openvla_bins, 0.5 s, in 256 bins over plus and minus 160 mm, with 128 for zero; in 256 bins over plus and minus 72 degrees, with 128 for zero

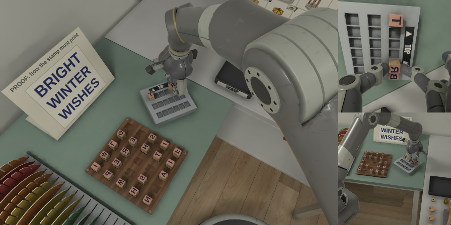R 14 -99 862, -8 43 90, -42 -83 36, 18, tips 0 -22 175, 30 96 176, 0 19 178, -30 104 173. Camera 749, 5 -49 -87

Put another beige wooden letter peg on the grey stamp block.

128 119 113 128 128 128 43 128 124 129 128 136 124 128 133 129 128 133 125
